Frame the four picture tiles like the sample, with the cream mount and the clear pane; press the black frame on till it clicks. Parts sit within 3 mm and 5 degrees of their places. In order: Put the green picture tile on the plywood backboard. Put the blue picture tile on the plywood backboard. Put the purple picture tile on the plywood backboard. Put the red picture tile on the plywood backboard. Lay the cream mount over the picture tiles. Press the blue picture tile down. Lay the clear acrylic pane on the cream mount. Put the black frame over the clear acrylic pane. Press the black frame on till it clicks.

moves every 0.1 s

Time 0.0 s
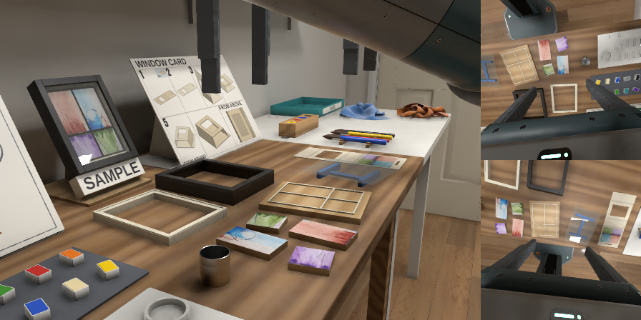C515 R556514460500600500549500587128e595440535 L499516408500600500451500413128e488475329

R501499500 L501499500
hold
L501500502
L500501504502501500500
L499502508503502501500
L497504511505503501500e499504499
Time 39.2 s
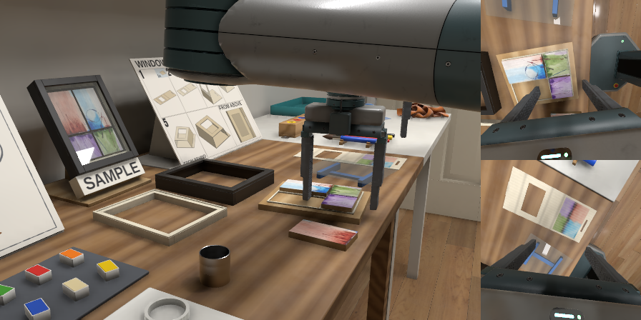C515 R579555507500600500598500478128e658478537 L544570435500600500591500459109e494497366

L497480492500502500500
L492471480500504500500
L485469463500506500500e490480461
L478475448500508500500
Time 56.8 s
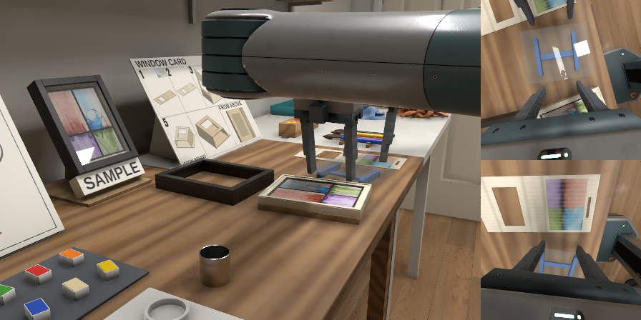C515 R574569504487598483578500438080e663487539 L547569471513598516578500438080e502503383

R501512497 L502513501
R499507497 L502507502
R498503496e494505502 L503504502
R497501495e493504502 L503501503
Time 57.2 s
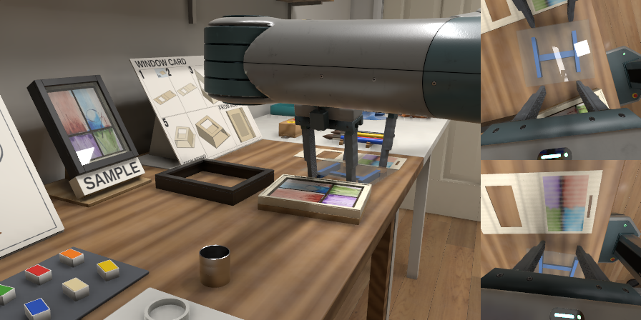C515 R574572504487598483578500437080e663489539 L548572472513598516578500437080e502505384

R497500495e491503501 L503499503
R498500496e495502501 L503499502
hold
hold
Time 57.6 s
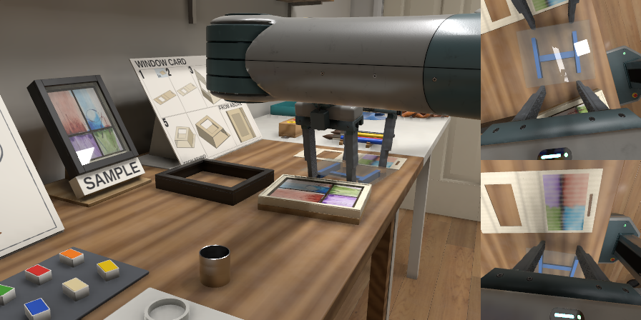C515 R573572503487598484578500437080e662490539 L548572472512598515578500437080e503504385

hold
R496487494500499500500 L502487498
R493476491500498500500 L500475494501498499500
R486469482500496501500 L495468484502496499500
R480469473499495501500 L491469474502495499500
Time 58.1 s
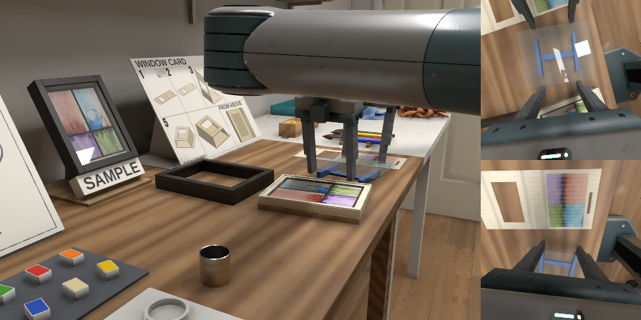C515 R572567502488598484579500439080e660488539 L547567471512598515579500439080e502501383

R475475465499493501500 L487475465502494499500
R472480462499493501500e459480496 L484481461501493499500
R470485460499493501500e454480494 L483486459501493499500
R470488458499493501500e453482493 L482489458501493499500
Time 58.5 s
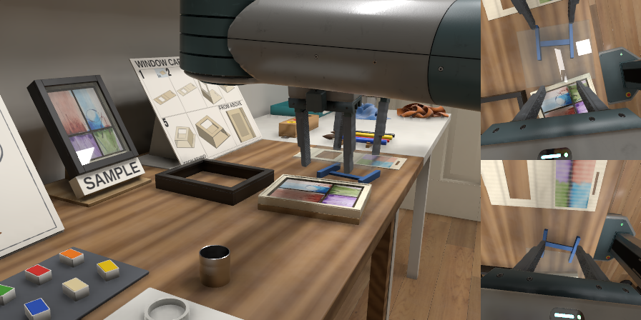C515 R564561492489598484583500444080e648482538 L542561459511598517583500445080e496497372

R470491457499493501500e451484491 L482491457501493499500
R469493457499493501500e450487490 L482493457501493499500
R469496457499493501500e449489488 L482495457500493499500
R469498457498493501500e450491487 L482497457500493499500
